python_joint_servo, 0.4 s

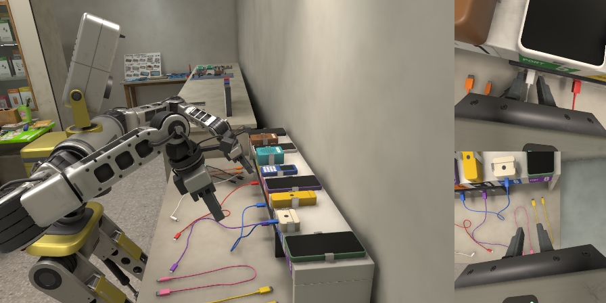R joints 132 74 -108 109 99 -87 23, 436 -343 235, 36 7 -93, 20 -98 0, 27. L joints 90 52 -97 106 59 -67 63, 544 232 63, 53 2 -85, 4 -100 0, 28. Torso joints 323. Base. Camera 472 -953 610, -1 93 -37, 100 -1 -6
right.servo_j([2.300, 1.291, -1.894, 1.903, 1.733, -1.523, 0.406])
right.gripper.move(0.027)
left.servo_j([1.564, 0.915, -1.686, 1.844, 1.037, -1.163, 1.099])
left.gripper.move(0.028)
torso.move(0.323)
base.move(0.000, 0.000, 0.000)

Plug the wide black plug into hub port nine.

right.servo_j([2.273, 1.303, -1.887, 1.917, 1.717, -1.507, 0.410])
left.servo_j([1.558, 0.921, -1.669, 1.854, 1.038, -1.176, 1.096])
torso.move(0.332)
